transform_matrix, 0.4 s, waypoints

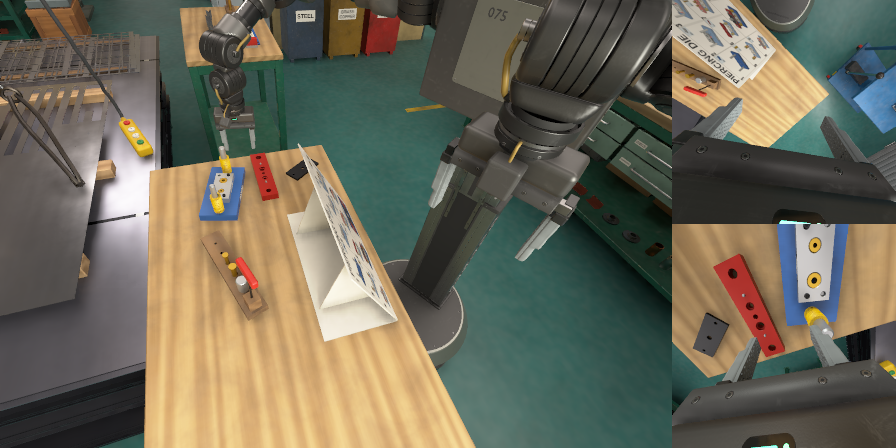R 373 -612 986, 0 -1 -100, 80 -60 0, 70. L 510 132 1336, -1 0 -100, 0 100 0, 110. Base. Camera 844 169 1635, -52 -40 -76, -67 74 6
right matrix: 0.595 0.804 -0.001 0.373 0.804 -0.595 -0.005 -0.612 -0.005 0.002 -1.000 0.986; gripper: 0.070
left matrix: -1.000 -0.003 -0.005 0.510 -0.003 1.000 -0.001 0.132 0.005 -0.001 -1.000 1.336; gripper: 0.110
base: 0.000 0.000 0.000

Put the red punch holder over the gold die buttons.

right matrix: 0.508 0.862 -0.003 0.338 0.862 -0.508 -0.004 -0.577 -0.004 -0.001 -1.000 0.950
